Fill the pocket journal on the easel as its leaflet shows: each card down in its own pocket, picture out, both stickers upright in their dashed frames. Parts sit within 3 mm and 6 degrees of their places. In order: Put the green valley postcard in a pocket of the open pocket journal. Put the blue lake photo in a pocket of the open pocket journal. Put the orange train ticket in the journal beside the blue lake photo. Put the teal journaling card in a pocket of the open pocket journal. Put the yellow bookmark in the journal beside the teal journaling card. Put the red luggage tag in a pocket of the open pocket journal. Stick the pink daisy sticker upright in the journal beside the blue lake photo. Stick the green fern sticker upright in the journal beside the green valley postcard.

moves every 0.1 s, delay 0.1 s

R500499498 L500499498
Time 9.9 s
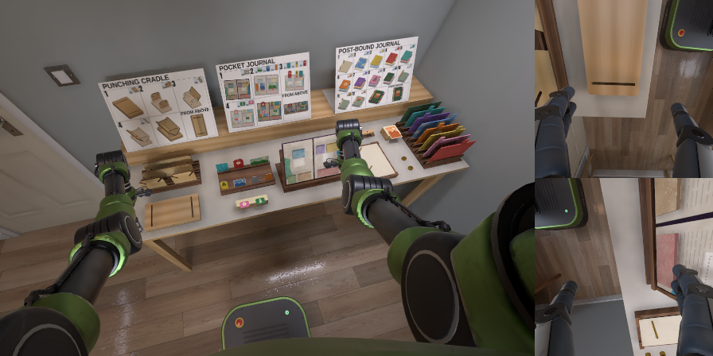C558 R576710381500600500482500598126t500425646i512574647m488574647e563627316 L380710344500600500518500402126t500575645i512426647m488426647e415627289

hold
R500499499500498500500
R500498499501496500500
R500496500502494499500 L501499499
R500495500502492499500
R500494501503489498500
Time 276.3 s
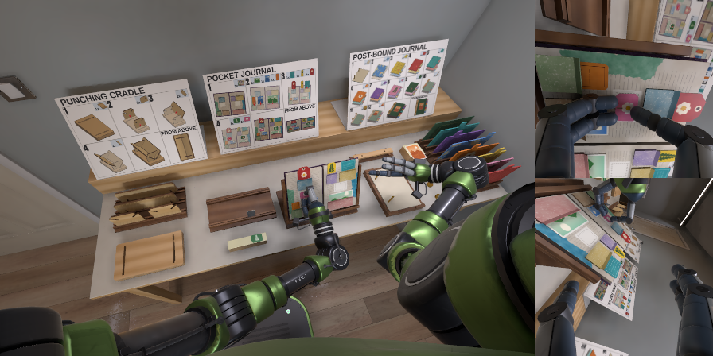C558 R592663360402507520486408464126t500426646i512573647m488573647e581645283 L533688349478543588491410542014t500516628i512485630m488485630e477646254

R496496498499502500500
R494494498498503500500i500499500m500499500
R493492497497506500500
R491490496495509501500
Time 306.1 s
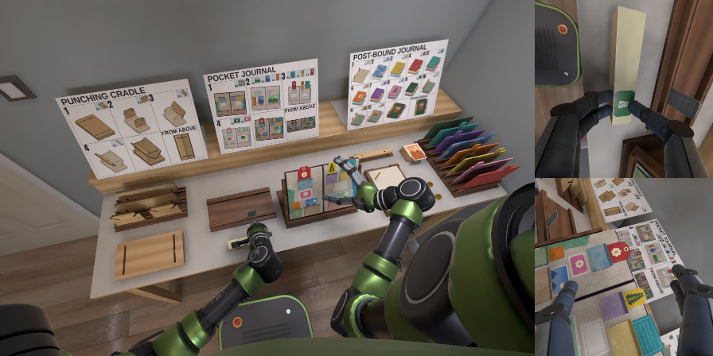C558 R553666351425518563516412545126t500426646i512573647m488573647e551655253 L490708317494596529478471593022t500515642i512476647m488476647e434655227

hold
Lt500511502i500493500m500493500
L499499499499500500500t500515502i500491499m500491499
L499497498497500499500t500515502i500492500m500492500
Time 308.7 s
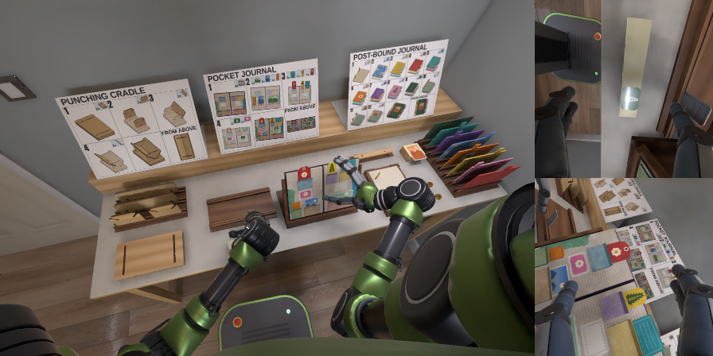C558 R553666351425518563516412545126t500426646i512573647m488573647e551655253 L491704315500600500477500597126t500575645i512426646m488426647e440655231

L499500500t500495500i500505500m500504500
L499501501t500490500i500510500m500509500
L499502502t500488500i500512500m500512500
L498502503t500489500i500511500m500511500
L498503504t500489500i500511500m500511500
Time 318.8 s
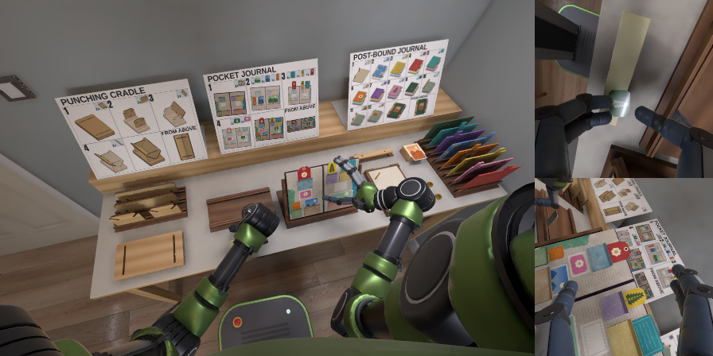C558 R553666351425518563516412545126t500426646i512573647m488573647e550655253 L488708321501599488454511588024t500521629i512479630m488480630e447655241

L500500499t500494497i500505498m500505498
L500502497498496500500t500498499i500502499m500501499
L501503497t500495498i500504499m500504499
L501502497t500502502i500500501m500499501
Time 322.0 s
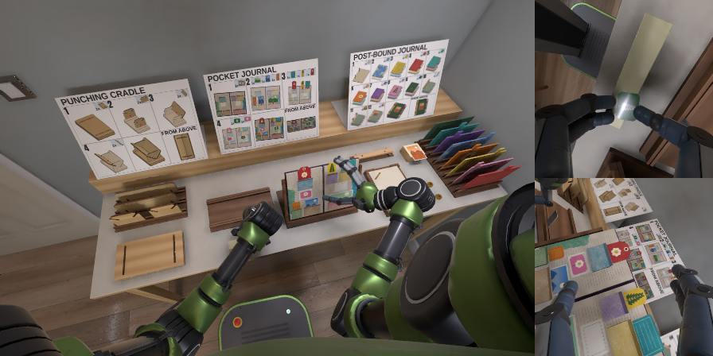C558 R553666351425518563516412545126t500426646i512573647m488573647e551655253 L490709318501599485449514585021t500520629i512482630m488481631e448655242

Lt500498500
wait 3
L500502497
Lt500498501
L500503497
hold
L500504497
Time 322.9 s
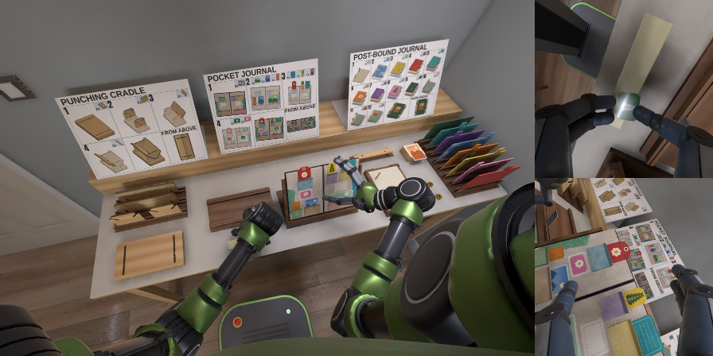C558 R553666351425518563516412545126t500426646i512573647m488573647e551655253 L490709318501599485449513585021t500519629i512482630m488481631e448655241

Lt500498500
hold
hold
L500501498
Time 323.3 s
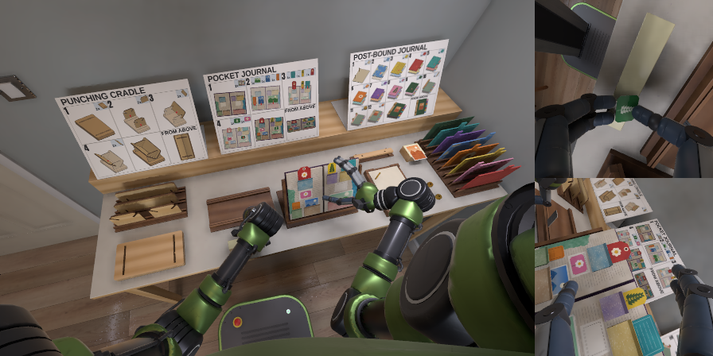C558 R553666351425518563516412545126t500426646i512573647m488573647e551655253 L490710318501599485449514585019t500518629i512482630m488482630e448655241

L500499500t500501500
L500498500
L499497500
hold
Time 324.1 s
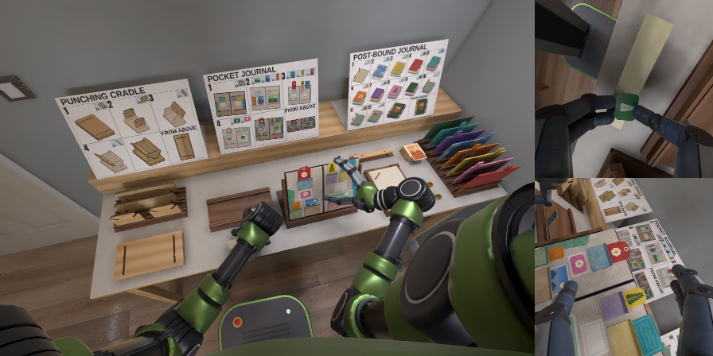C558 R553666351425518563516412545126t500426646i512573647m488573647e550655253 L489709318501599484449514585020t500519630i512482630m488482631e448655242

L499499499
hold
hold
hold
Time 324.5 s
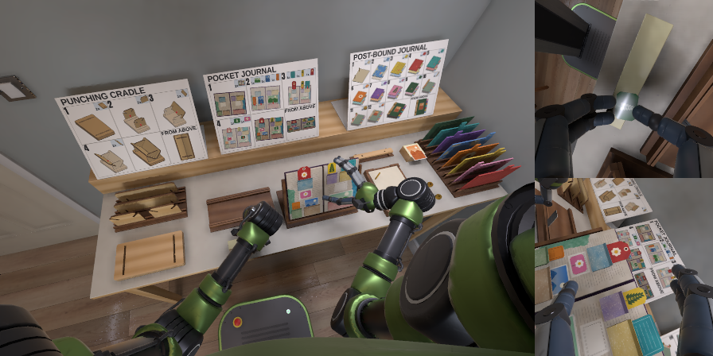C558 R553666351425518563516412545126t500426646i512573647m488573647e550655253 L489709318501599484449514585020t500519630i512482630m488482631e448655242

hold
L500500499
hold
L500501498
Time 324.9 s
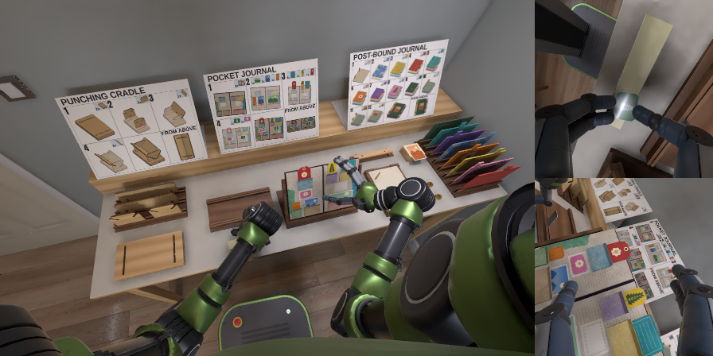C558 R553666351425518563516412545126t500426646i512573647m488573647e550655253 L489709318501599484449514585020t500519630i512482630m488482631e448655242

hold
L500501498
hold
hold
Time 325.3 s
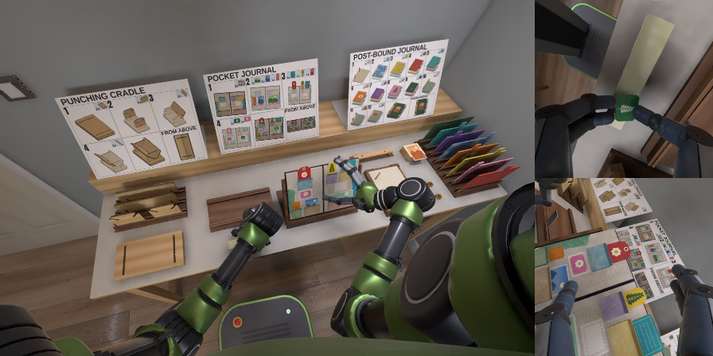C558 R553666351425518563516412545126t500426646i512573647m488573647e550655253 L490710318501599484449514585020t500519630i512482630m488482631e448655241

hold
hold
L499499499
hold
L499498499
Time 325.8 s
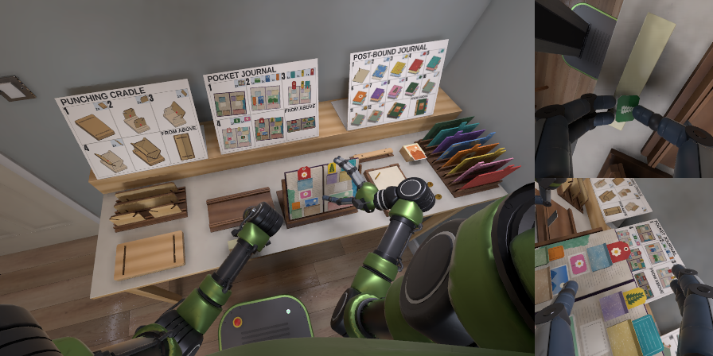C558 R553666351425518563516412545126t500426646i512573647m488573647e550655253 L490710318501599484449514585020t500519630i512482630m488482631e448655241

hold
hold
hold
hold
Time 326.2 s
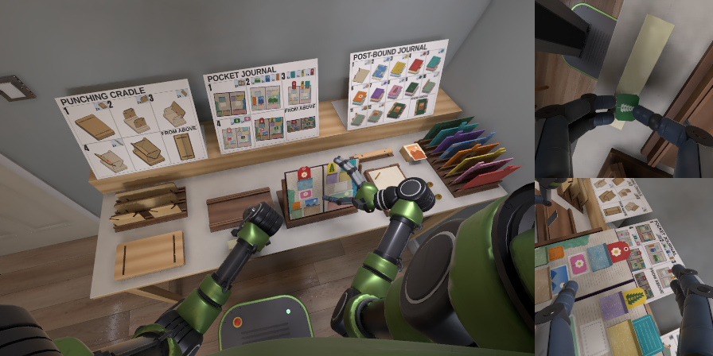C558 R553666351425518563516412545126t500426646i512573647m488573647e550655253 L490709318501599484449514585020t500519630i512482630m488482631e448655241

L500500499
hold
hold
hold
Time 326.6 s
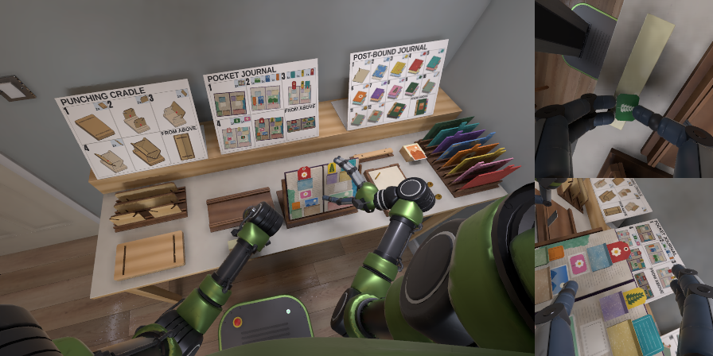C558 R553666351425518563516412545126t500426646i512573647m488573647e550655253 L490710318501599484449514585020t500519630i512482630m488482631e448655241

L499500499
Lt500499499i500501500m500501499
Lt500498499m500502499
Lt500499500m500501500
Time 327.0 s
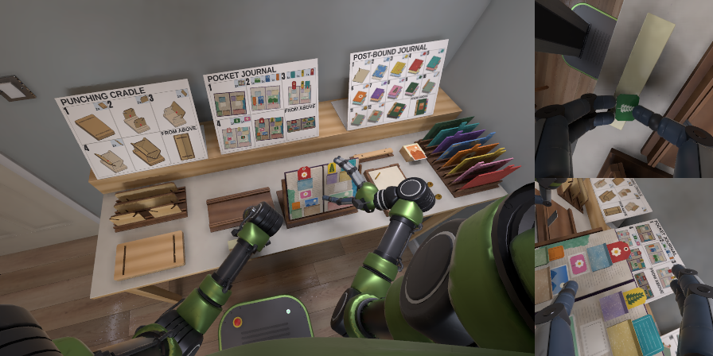C558 R553666351425518563516412545126t500426646i512573647m488573647e550655253 L490710318501599484449514585019t500519629i512483630m488482630e448655241

Lt500498500m500501500
Li500501500m500501500
hold
Lm500501500
Lt500498499i500501500m500501500
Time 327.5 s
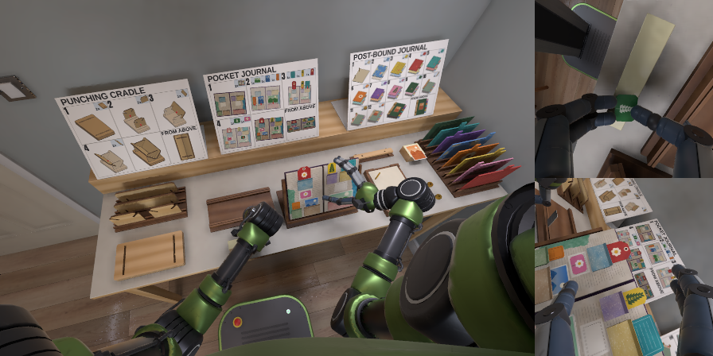C558 R553666351425518563516412545126t500426646i512573647m488573647e550655253 L490710318501599484449514585017t500517629i512483630m488484630e448655241

hold
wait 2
L499498499
L499497499i500502500m500501500
L500496499
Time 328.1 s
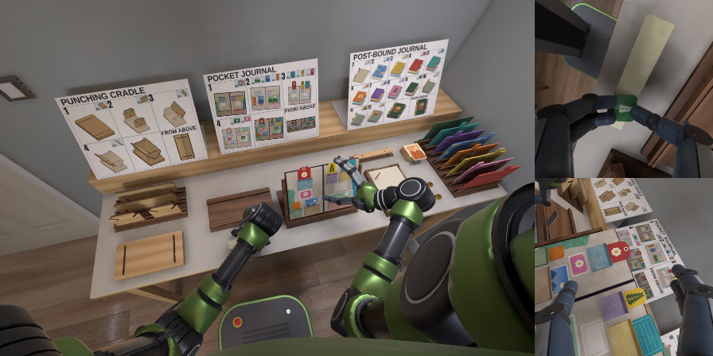C558 R553666351425518563516412545126t500426646i512573647m488573647e550655253 L489709318501599484449514585015t500516629i512484630m488484630e448655241

L500495499
L500495499
L499495499
L499495499
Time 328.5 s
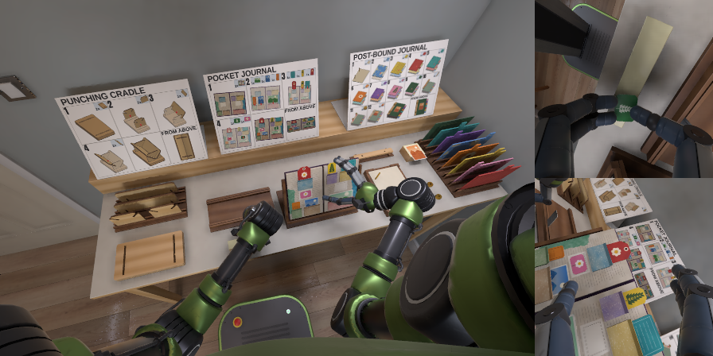C558 R553666351425518563516412545126t500426646i512573647m488573647e550655253 L490708318501599484449514585015t500516629i512484631m488484630e448655241

hold
hold
hold
hold
L500496498
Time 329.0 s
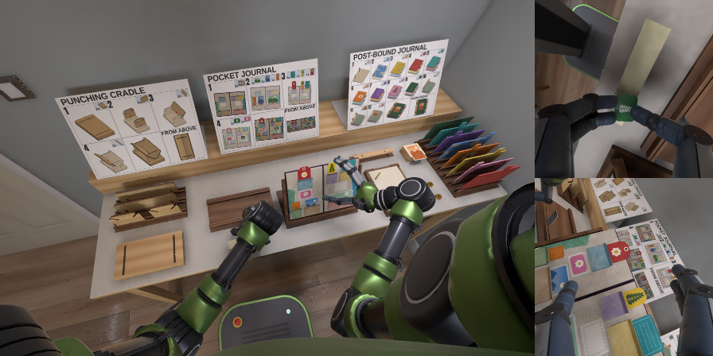C558 R553666351425518563516412545126t500426646i512573647m488573647e550655253 L489707318501599484449514585015t500516629i512484631m488484630e448655241

L501493498
L501489497
L500486497
L500484498
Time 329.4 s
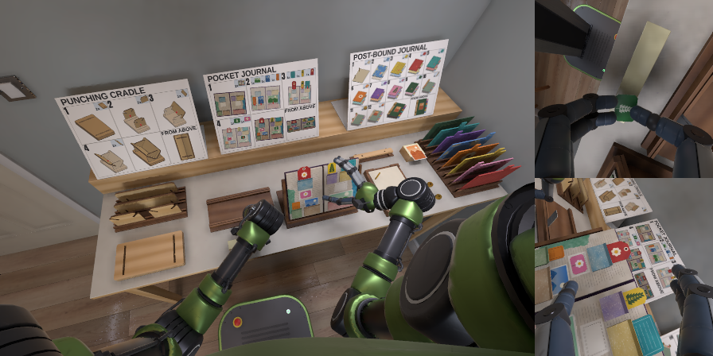C558 R553666351425518563516412545126t500426646i512573647m488573647e550655253 L490704318501599485449514585015t500516629i512484631m488484630e448655241

L500485499501500501500
L501488501505499504500
L502492503508498508500
L503497504511497510500
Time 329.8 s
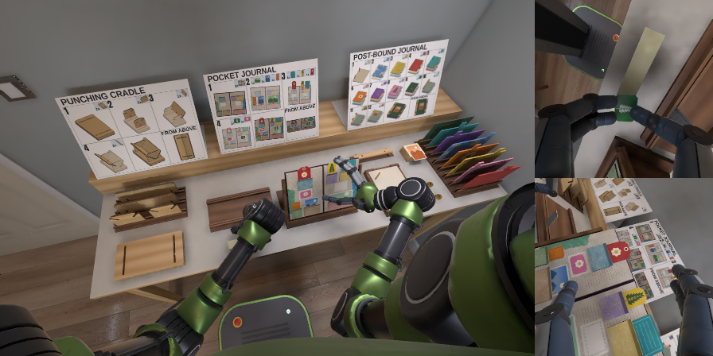C558 R553666351425518563516412545126t500426646i512573647m488573647e551655253 L490700318498599489448509585015t500516629i512484631m488484630e448655242

L504500505512497511500
L504501506514498511500
L504500506515499511500
L505499506515500511500
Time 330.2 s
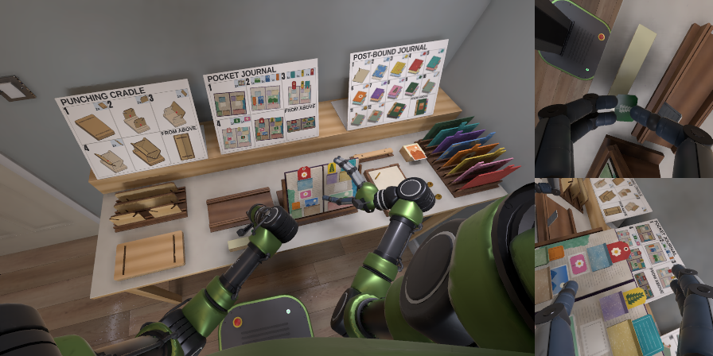C558 R553666351425518563516412545126t500426646i512573647m488573647e550655253 L491700321485599503445489583015t500516629i512484631m488484630e450655242

L506497505515500510500
L507496505516501510500
L507494505516502509500
L508493505516503509500
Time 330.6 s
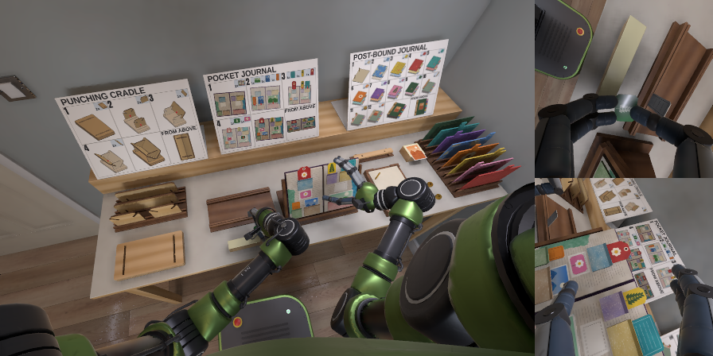C558 R553666351425518563516412545126t500426646i512573647m488573647e550655253 L493699323473594522449467579015t500516629i512484631m488484630e451655241

L510491505516504508500
L512490506516504508500
L513489506516505507500
L514489506516506507500
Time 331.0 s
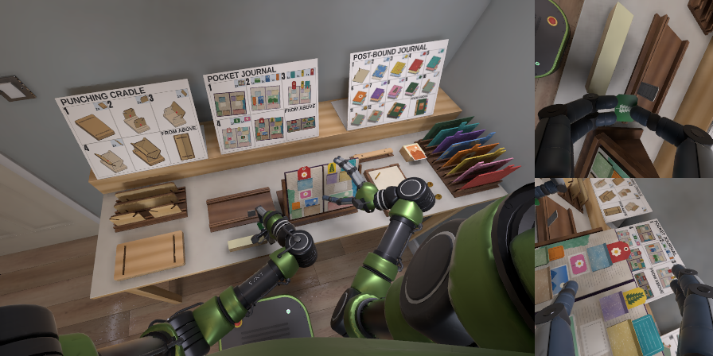C558 R553666351425518563516412545126t500426646i512573647m488573647e550655253 L497696326467585540457449574015t500516629i512484631m488484630e453654241

L516489506516506506500
L518488507516507506500
L520488508516507506500
L523487508515508505500
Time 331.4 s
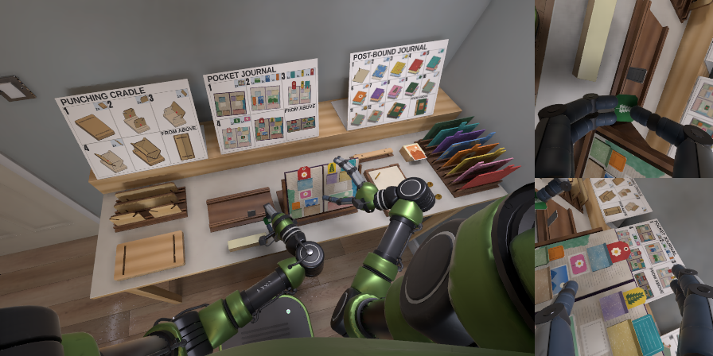C558 R552666351425518563516412545126t500426646i512573647m488573647e550655253 L502692329465576555465435567015t500516629i512484631m488484630e455654242

L524487508515509505500
L527487508515510505500
L528487508515510505500
L530487507515510504500
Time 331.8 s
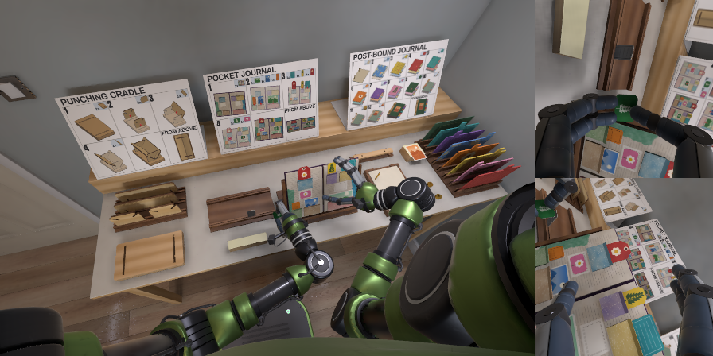C558 R552666351425518563516412545126t500426646i512573647m488573647e550655253 L511688332467563570476422558015t500516629i512484631m488484630e458654243

L531487507514511504500
L532488507514511504500
L532488508513511503500
L529490508511510503500
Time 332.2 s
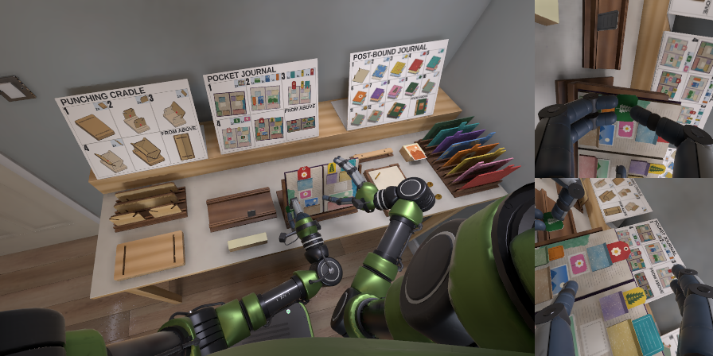C558 R552666351425518563516412545126t500426646i512573647m488573647e550655253 L522684335473550583486413548015t500516629i512485631m488484630e463652244

L526492508508508502500t500499500
L521495507505505501500
L517497507
L512499506
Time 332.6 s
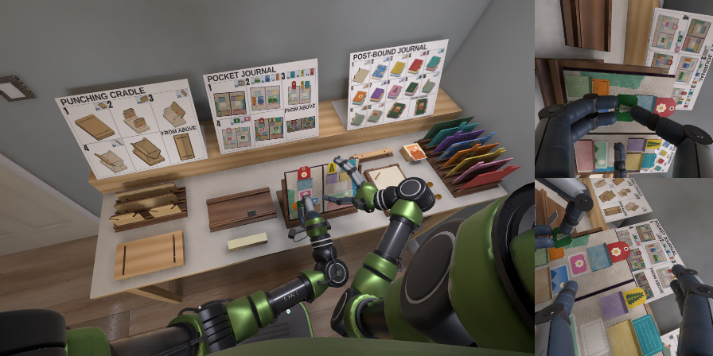C558 R552666351425518563516412545126t500426646i512573647m488573647e550655253 L530682338478543588491410542015t500516629i512485631m488484630e468651246

L509500505
L505500503
L502500501
hold
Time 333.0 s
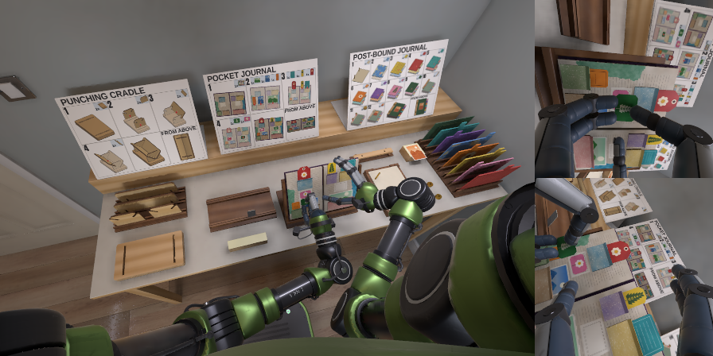C558 R552666351425518563516412545126t500426646i512573647m488573647e550655253 L532682340478543588491410542015t500516629i512485631m488484630e471650248

hold
Lt500500501
hold
B500497500
B501486500
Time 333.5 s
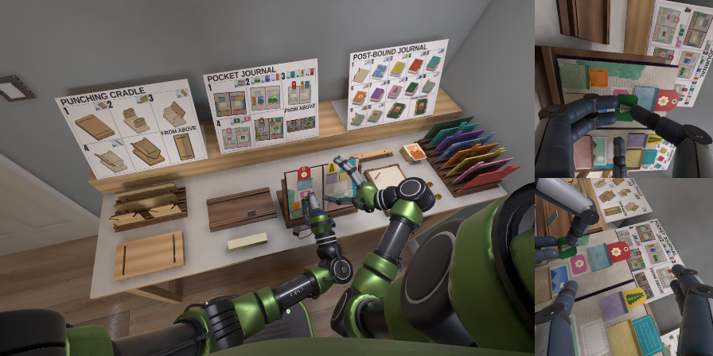C558 R552666351425518563516412545126t500426646i512573647m488573647e551655253 L532682340479543588491410542015t500516630i512485631m488485630e471650248

Lt500500499 B502472500
B502460500
B502453500
B503450500
